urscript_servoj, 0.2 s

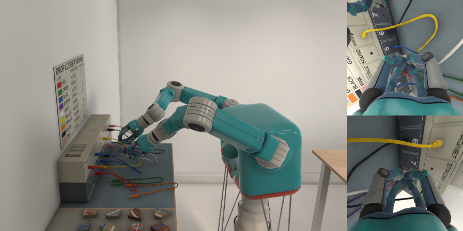R joints 103 50 -85 104 -128 75 -46, 622 -143 92, 77 -6 -64, 40 -74 54, 7, tips 0 -16 123, 6 0 118, 0 4 117, -13 0 122. L joints 125 40 -109 106 -125 43 -42, 570 5 84, 70 -32 -64, -71 -45 -55, 6, tips 0 14 121, 4 0 118, 0 -5 119, -14 0 122. Torso joints 276. Base. Camera 521 1290 650, -10 -95 -29, -100 10 2
servoj([1.8036, 0.8813, -1.4760, 1.8098, -2.2418, 1.3033, -0.8012]) # right
rq_move(242) # right
set_thumb([0.000, -0.016, 0.123]) # right
set_index([0.006, 0.000, 0.118]) # right
set_middle([0.000, 0.004, 0.117]) # right
set_ring([-0.013, 0.000, 0.122]) # right
servoj([2.1805, 0.7016, -1.9010, 1.8526, -2.1734, 0.7540, -0.7378]) # left
rq_move(242) # left
set_thumb([0.000, 0.014, 0.121]) # left
set_index([0.004, 0.000, 0.118]) # left
set_middle([0.000, -0.005, 0.119]) # left
set_ring([-0.014, 0.000, 0.122]) # left
set_torso([0.276])
set_base([0.000, 0.000, 0.0000])

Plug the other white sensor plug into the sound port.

servoj([1.7875, 0.8734, -1.4831, 1.8027, -2.2635, 1.2915, -0.7928]) # right
rq_move(255) # right
set_thumb([0.000, 0.003, 0.112]) # right
set_index([-0.006, 0.000, 0.109]) # right
set_middle([0.000, -0.006, 0.110]) # right
set_ring([0.008, 0.000, 0.109]) # right
servoj([2.1792, 0.7021, -1.8996, 1.8562, -2.1785, 0.7581, -0.7320]) # left
rq_move(255) # left
set_thumb([0.000, -0.009, 0.105]) # left
set_index([-0.022, 0.000, 0.094]) # left
set_middle([0.000, 0.022, 0.094]) # left
set_ring([0.021, 0.000, 0.092]) # left
